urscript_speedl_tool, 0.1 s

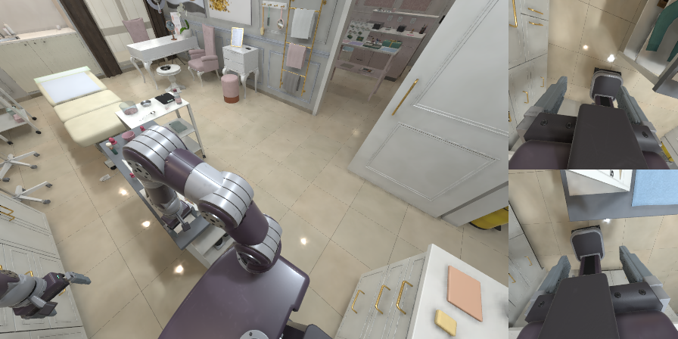R -295 707 287, 0 100 0, 57 0 82, 94. L -631 722 43, 0 100 0, 57 0 82, 94. Base. Head -55 50. Camera 925, 0 77 64, 100 0 0

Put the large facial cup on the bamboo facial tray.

speedl(in_tool([0.000, 0.000, 0.000, 0.00, 0.00, 0.00]), a=5) # right
rq_move(0) # right
speedl(in_tool([0.000, 0.000, 0.000, 0.00, 0.00, 0.00]), a=5) # left
rq_move(0) # left
set_base([-0.049, -0.266, 0.25])
set_head([0.00, 0.00])
